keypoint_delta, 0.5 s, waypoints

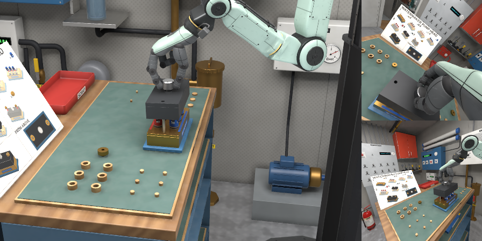R -32 542 1394, 0 100 1, -98 0 22, 25, tips 20 32 148, 31 76 150, 8 76 150, -13 52 67. Base. Camera 720, 0 43 90, 100 -1 0

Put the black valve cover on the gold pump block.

R503507500484501503512500497t502526492i498487496m499486494r500499500
